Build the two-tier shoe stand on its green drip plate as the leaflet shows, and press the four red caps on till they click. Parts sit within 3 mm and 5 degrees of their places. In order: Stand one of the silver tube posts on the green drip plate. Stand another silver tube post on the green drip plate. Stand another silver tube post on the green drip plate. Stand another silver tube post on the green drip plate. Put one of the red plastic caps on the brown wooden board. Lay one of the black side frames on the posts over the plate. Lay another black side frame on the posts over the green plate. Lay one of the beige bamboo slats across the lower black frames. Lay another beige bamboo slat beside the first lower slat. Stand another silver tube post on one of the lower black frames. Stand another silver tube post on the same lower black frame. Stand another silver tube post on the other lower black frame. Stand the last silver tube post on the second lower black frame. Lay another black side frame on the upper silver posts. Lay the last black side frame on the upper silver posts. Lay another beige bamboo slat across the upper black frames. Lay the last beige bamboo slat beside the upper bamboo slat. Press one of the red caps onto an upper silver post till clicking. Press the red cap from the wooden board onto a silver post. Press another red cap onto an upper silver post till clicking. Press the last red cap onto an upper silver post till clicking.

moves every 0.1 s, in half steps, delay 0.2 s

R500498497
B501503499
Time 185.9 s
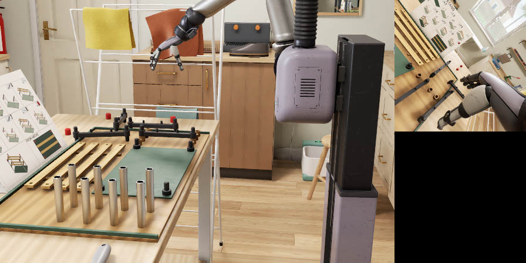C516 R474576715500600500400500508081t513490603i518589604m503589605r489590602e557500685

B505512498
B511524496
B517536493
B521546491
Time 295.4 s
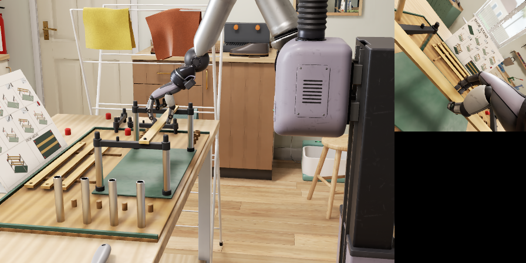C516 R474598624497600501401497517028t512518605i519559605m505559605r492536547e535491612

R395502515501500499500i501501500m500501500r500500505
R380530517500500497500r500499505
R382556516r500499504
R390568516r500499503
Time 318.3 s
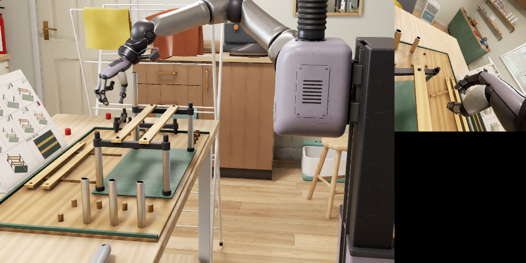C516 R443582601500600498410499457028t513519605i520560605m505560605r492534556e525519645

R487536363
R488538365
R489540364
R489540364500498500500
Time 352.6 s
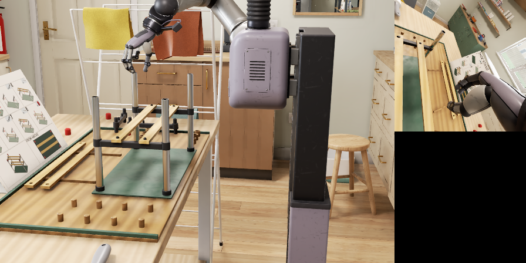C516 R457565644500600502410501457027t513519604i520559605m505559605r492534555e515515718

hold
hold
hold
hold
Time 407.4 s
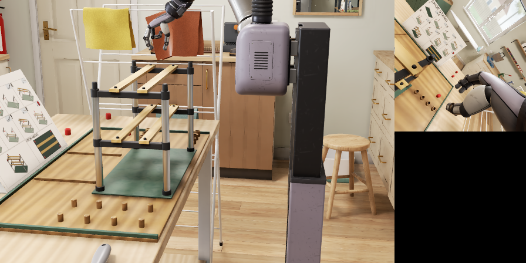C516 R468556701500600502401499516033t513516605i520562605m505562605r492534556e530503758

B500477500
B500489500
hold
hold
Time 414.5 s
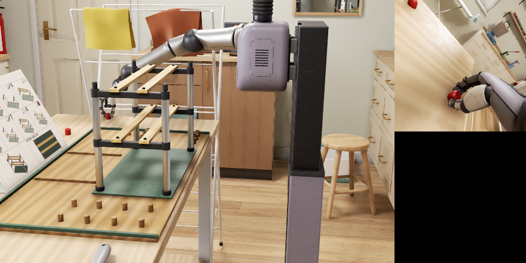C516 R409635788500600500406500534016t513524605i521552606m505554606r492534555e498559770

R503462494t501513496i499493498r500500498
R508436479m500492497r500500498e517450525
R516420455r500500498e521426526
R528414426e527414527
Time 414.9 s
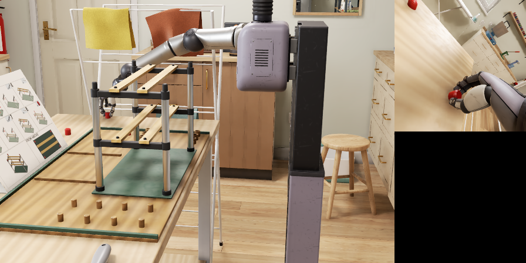C516 R409634787500600500406500533014t513527604i520553605m505554605r492534552e499557771

R536414405t502514495r500500498e526408517
R540418393t502516494i499492497m500491496
R542420389t502518493i499491497m500490495r500501498
R544422387t502519493
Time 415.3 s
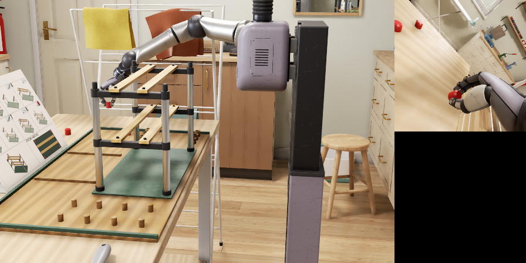C516 R413620778500600500406500534014t513527605i520553605m505554605r492534550e503544775

R544422387499498499500r500501499
R542422386r500501499
R542422386e511446482
R542422386e508448476
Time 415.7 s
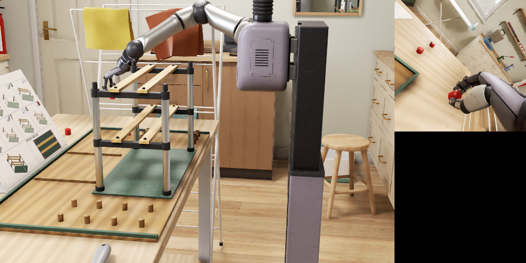C516 R419607759499600500406499534013t513527604i520553605m505553605r492535548e506531775

R542422386e506450471
R542422386e503448465
R542422386e501450459
R544422387e499450455
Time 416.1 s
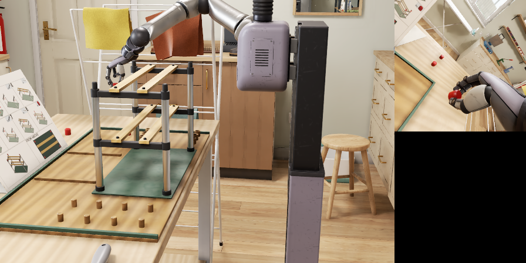C516 R426594741500600500406500533013t513527604i521553605m505553605r492536547e508522771

R542422389e500452449
R542422389e501454445
R541424387e500456441
R542424386e500458438
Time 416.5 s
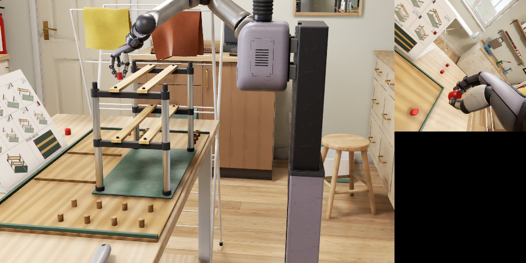C516 R433581722500600500406500533013t513527604i521553605m505553605r492536547e508513764

R542422386e500460435
R541422387e502462431
R542422389e503466427
R541428387e504470424
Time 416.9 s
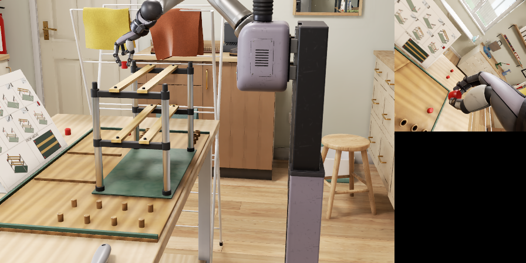C516 R440569703500600500406500533013t513527604i521553605m505553605r492536547e508506753

R542440386e502476419
R537464398e501484426
R529496425e496494445
R518514457
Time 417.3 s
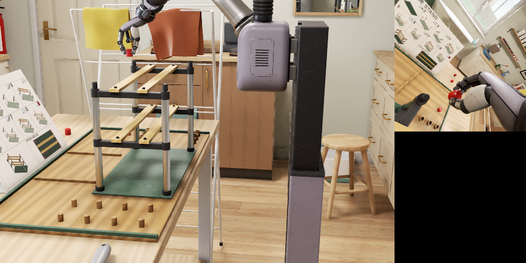C516 R447555682500600500406500533013t513527604i521553605m505553605r492536547e509499737

R508514482
hold
R501502499
hold
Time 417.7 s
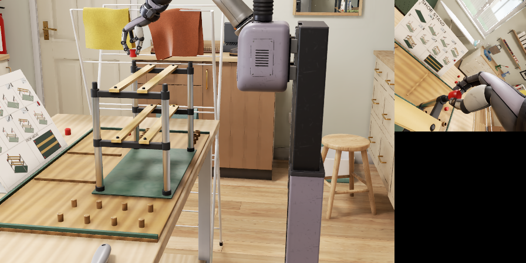C516 R450556674500600500406500533013t513527604i521553605m505553605r492536547e508499733

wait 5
R500500500
hold
hold
R501504499504500502500
R503510497506500503500
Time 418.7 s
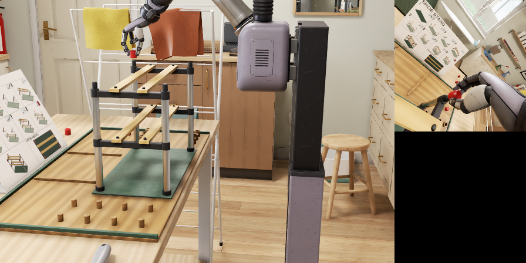C516 R450557674500600500406500533013t513527604i521553605m505553605r492536547e508500733

R504516496
R503520497
R501524499
R500526500
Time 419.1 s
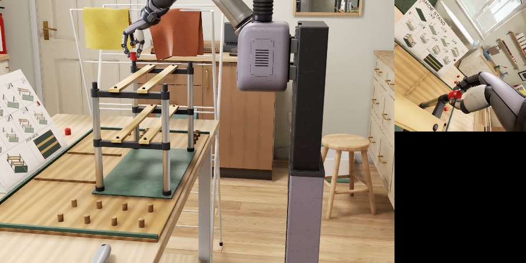C516 R451559674499600502406498533013t513527604i521553605m505553605r492536547e508499732

R501526499
R501522499
R501520499
R500518500
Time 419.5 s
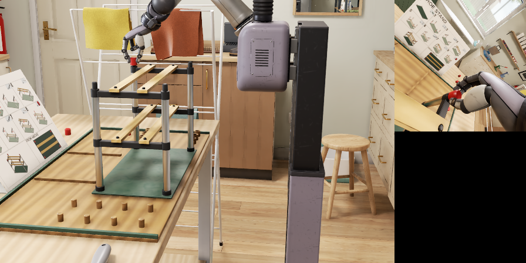C516 R451563674499600502406498533013t513527604i521553605m505553605r492536547e507500731

R500520500
hold
R500510500
R500504500
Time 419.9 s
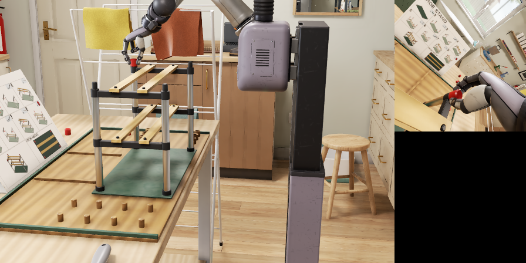C516 R451564674498600502406497533013t513527604i521552605m505553604r492536547e507500731

R500496500e497504503
R500492500
R500492500
hold
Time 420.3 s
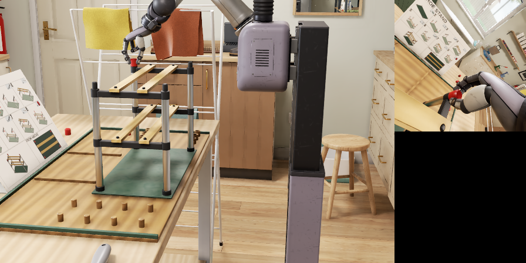C516 R451564674499600502406498533013t513527604i521552605m505553604r492536547e507500731

R501494499
hold
hold
hold
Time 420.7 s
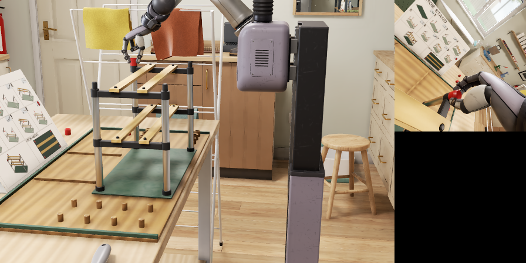C516 R451563674499600502406498533013t513527604i521553605m505553604r492536547e507500732

hold
R501502499
R501506499
hold
R501504499t500519493
hold
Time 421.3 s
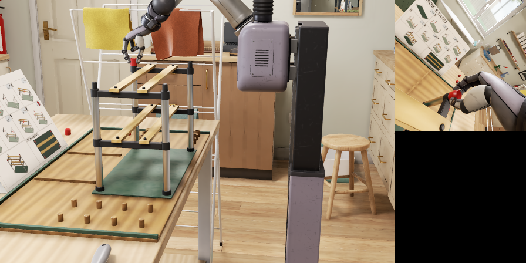C516 R451563674499600502406498533013t513527604i521553605m505554604r492536547e507500732

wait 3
R501502499
hold
hold
R501500499t500510497i499495499m500495498
Rt501500500i500499500m500499500
R501498499t500498500i500501500m500501500
R501494499t500498500i500503500m500503500
R501476499t500497500i500504500m500504500
R498456504t500492500i500507500m500507500r500499502
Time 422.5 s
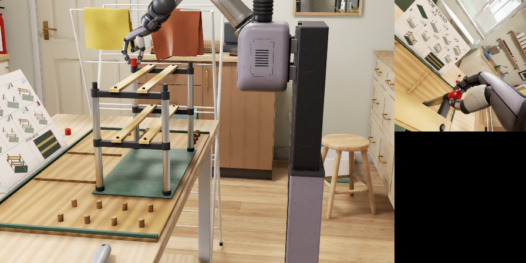C516 R451564674499600502406498533016t513525605i521554605m505555605r492536547e507500731

R493450531500492500500r500499504
R484464560500482500500i499503500m500502500r500498505e511500571
R478506582499474499500i499501500r500499505e503516595
R473550592499470499500r500499504e495532599
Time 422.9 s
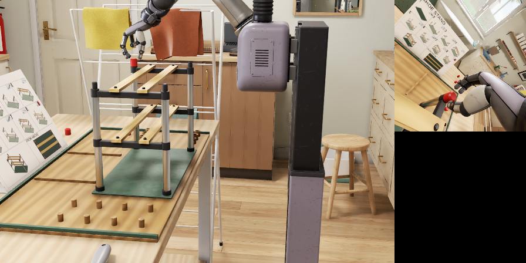C516 R450557676499600502405498531031t513518605i521561605m505562605r492535550e509499736

R473584589499470499500e494540592
R476598584500472500500m500501500e493546585
R478602580500474500500e492550577
R479602578500474500500e494554573
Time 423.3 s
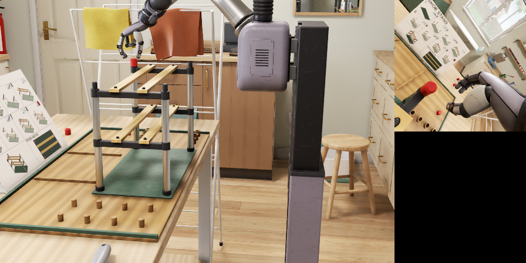C516 R446563690499600502401499516032t513517605i520561605m505561605r492533555e509503749

R478604580499476499500e495558569
R479606578499476499500e497560565
R478606577499476499500e499562558
R480608573500476500500e498562551
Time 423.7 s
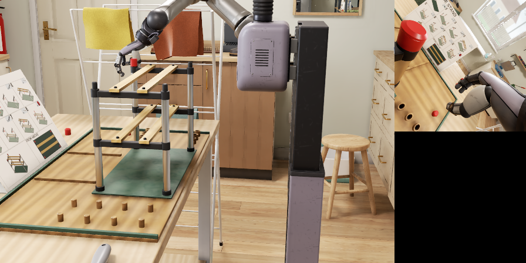C516 R442581704499600501400499501032t513517605i520561605m505562605r492533555e508512761

R483606564500478500500e494562541
R486604553500482500500e490560531
R491596535
R495590518500494500500
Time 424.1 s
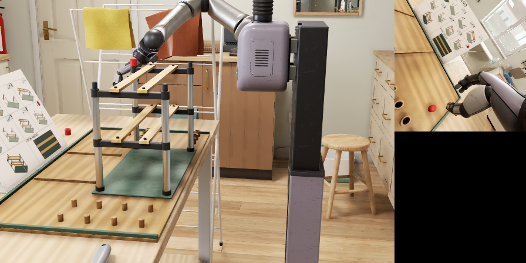C516 R438601718500600500401500486032t513517605i520561605m505562605r492533555e507525772

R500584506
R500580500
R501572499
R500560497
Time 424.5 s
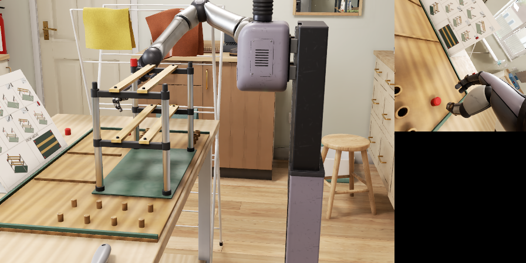C516 R437615721500600500402500482032t513517605i520561605m505562605r492533555e504531772

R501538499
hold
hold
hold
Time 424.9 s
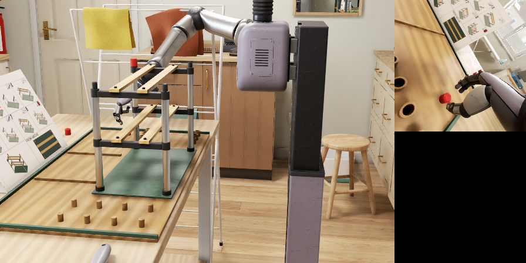C516 R437626721500600500402500482032t513517605i520561605m505562605r492533555e501538772

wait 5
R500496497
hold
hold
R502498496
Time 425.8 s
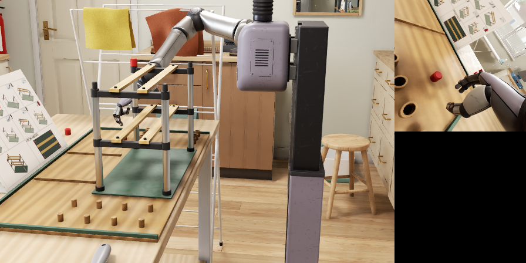C516 R437626721500600500402500482032t513517605i520561605m505562605r492533555e501539772

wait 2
R500494476
R495490453
R491484427
R490486417
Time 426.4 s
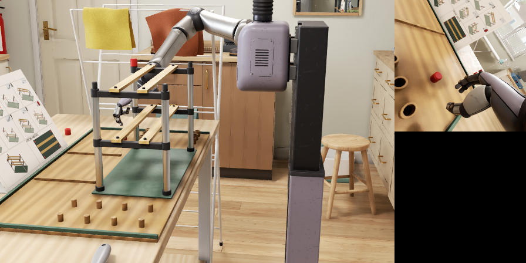C516 R437626720500600500402500482032t513517605i520561605m505562605r492533555e500539770

R492498432
R496514455
R500516479
R500510492
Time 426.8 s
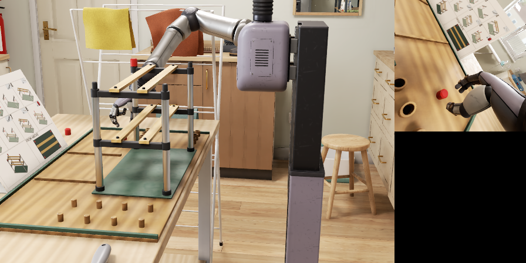C516 R436624709500600500402500482032t513517605i520561605m505562605r492533555e495538764

hold
hold
hold
hold
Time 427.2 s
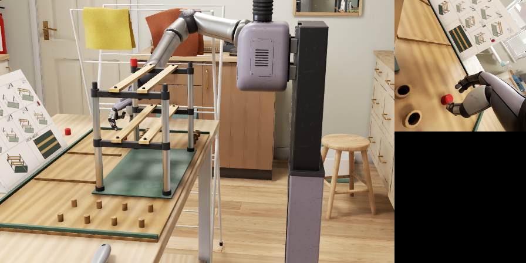C516 R435626706500600500402500482032t513517605i520561605m505562605r492533555e494540762

hold
R503514500
R503528500
R501538501
R500536500
R500526500
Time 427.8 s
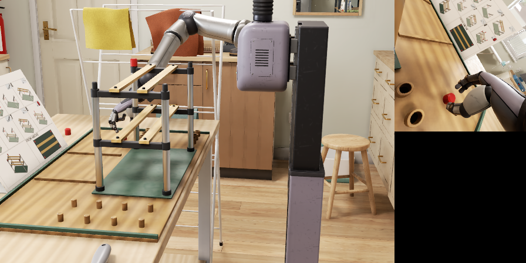C516 R435630706500600500402500482032t513517605i520561605m505562605r492533555e493543762

R501512499
hold
hold
Rt500504500i500496500m500497500
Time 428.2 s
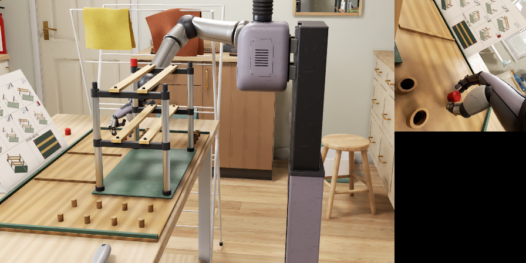C516 R435633707500600500402500482032t513517605i520561605m505562605r492533555e493545761

Rt500505500m500496500
Rt500505500i500495500m500496500
Rt499505500i500495500m500496500
Rt499504500i500495500m500496500
Rt500504500i500495500m500496500
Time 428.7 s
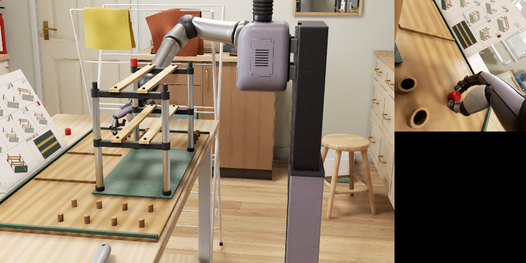C516 R435633707500600500402500482023t513522605i520556605m505558605r492533555e493545761

Rt500499500i500499500m500496500
Rm500496501
R501496499i500501500m500496501
R501476499m500495500
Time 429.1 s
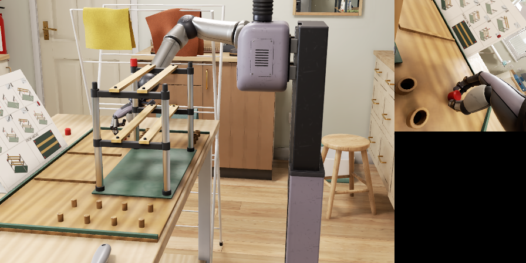C516 R435633707500600500402500482018t512523605i520553606m505553605r492533555e493545761

R501454499t501507498i499497499m500498498
R501434499t501512497i499494498m500498497r500500498
R503426497m500498498
R503422497t500511497m500496498r500500497
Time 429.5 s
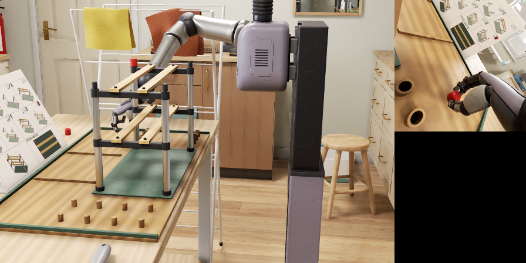C516 R435629707500600500402500482016t513523604i520553605m505551605r492533555e493543762

R502422496t501512497i499494498m500494498
R500420497t501513496i499493498r500500498e521452508
R501422499r500500498e522458510
R501420499r500500498
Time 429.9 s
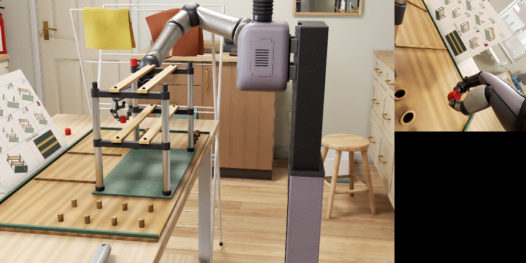C516 R435616707500600500402500482014t512525604i520552605m505551605r492533552e496534763

R503420497r500500498
R509414492
R518408487
R537400475501504501500r500501499
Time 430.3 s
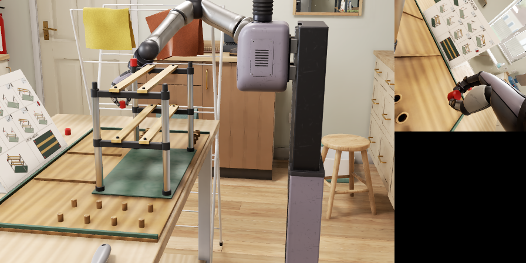C516 R435603707500600500402500482014t512525604i520552605m506551605r492534549e500527764

R554398464500506500500e537446502
R572400451500508500500e537444493
R583406446500510500500t501513496m499494497r500501499e536444486
R588412442501512499500t502515496i499491498m499493497e535442479
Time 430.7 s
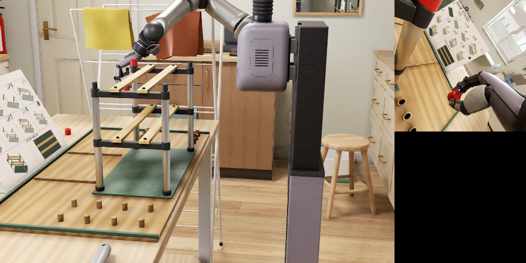C516 R443584702499600500401499485014t512525604i520552605m506551605r492534548e507515764

R591416439501512499500t502517495i499490497m499492497
R592420438501512499500t502518494r499501499
R595422438500512500500
R599430437500512500500i498490496m500492496e536448459
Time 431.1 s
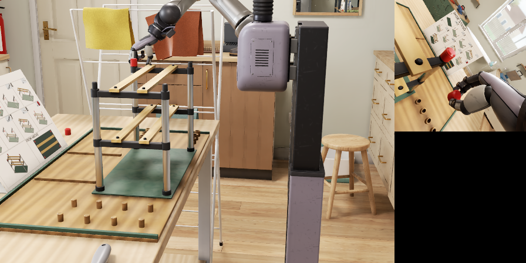C516 R458570692499600500400500492013t512526604i521552605m505551605r492536547e513505760

R602438434500512500500e533452453
R605450431501512499500
R608460429501512499500
R608468429500514497500
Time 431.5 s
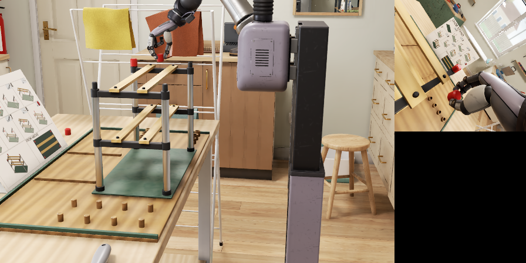C516 R473560683499600500400499498013t512525604i521552605m505550605r491536547e518499755

R602476431499512499500e531464434
R579496447499510499500e508484447
R553514466500506500500e485500462
R523520484e480506481
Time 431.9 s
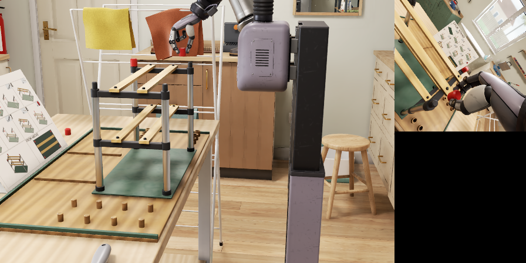C516 R491555671499600500400499505013t512525604i521552605m505550604r491536547e524491743

Rt502512496i498493498m500496498
hold
hold
hold
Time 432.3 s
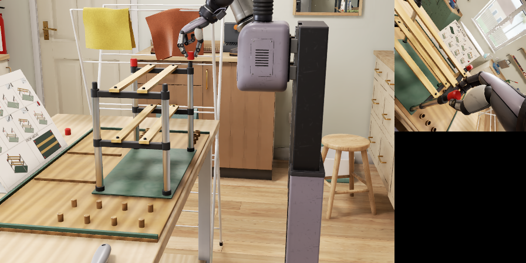C516 R495557668499600501400499507014t512525604i520552605m505551605r491536547e522491739

hold
hold
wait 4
R500504500493500504500
R499508501488500508500
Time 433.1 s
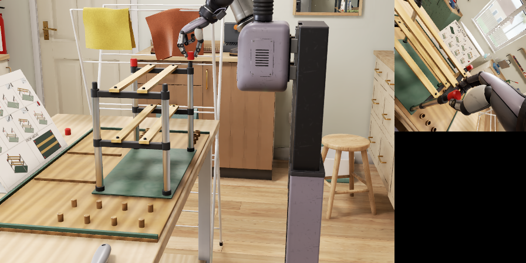C516 R495557668499600500400499507014t512525604i520552605m505551605r491536547e522491739

R499510501488500508500
R499508501
R499510499
R499512499
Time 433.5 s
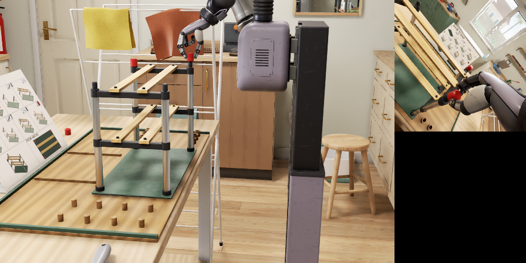C516 R495559668496600495400496507014t512525604i520552605m505551605r491536547e523491740

R500520497
R501524499
R501526499
R500522500
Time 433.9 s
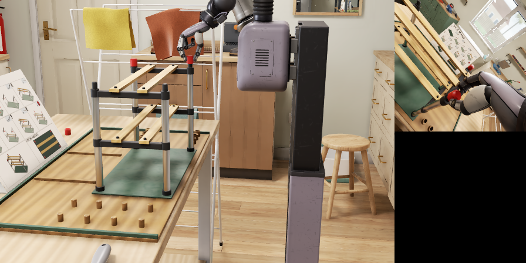C516 R495561668496600495400496507014t512525604i520552605m505551605r491536547e523491740

R499520499
R500518500t502513497i498491497e489504494
R500520500t502515496i498490497m500495499e489506494
Rt502517495i498489496m500494498
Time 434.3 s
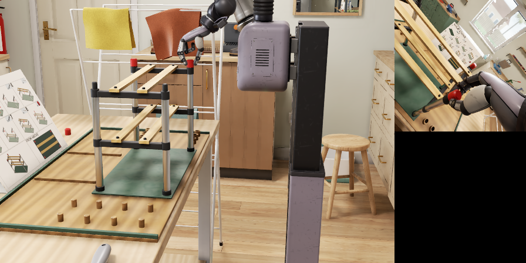C516 R495564668495600494400495508013t512525604i520552605m505551604r491536547e522491738

R499510499t503518494m500493498
R499502499t502518494i499491497m500492497
R499496499
R500490500
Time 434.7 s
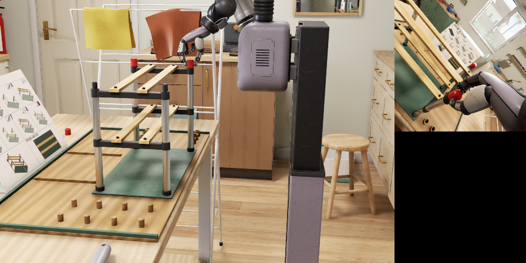C516 R495564668495600494400495508013t512526604i519552605m505551604r491536547e521491738

hold
Rt502516495i499492497m500494497
Rt502512496i499493498m500495498
hold
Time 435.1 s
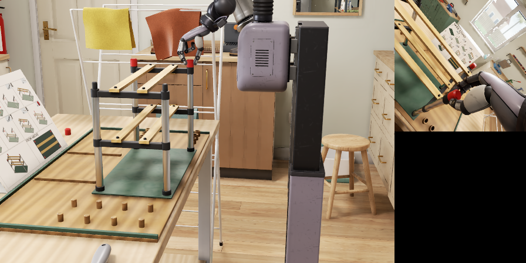C516 R495563668496600495400496507013t512526604i520552605m505551605r491536547e522491739

hold
R499498499
hold
hold
R500502497
R500506497
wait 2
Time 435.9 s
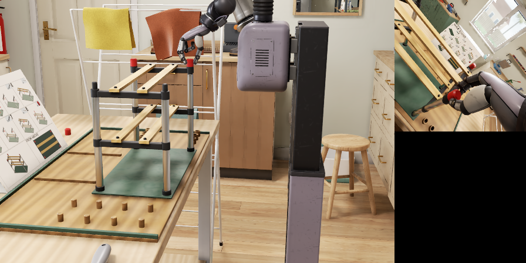C516 R495563668496600495400496507014t513526604i520553605m506551605r491536547e522491739

hold
Rt501509497i499494498m499496498
R501498499t500503499i500498499m500498499
Rt500499500i500501500m500501500
R501492499t500498500i500502500m501502500
R501476499t500497500i500504500m500504500
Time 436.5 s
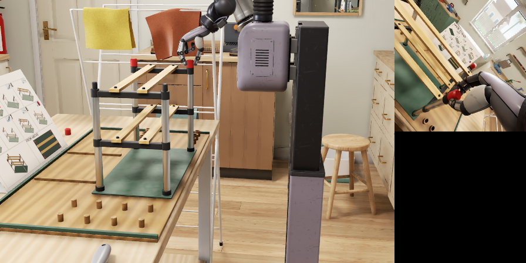C516 R495564668496600495400496507015t513524604i521553605m505551605r491536547e522491738

R499458499t500496500i500504500m500504500
R499448499t500494500i500507500m500508500r500499504
R500450500t500496500i499505500e508500517
R500466500r501499504
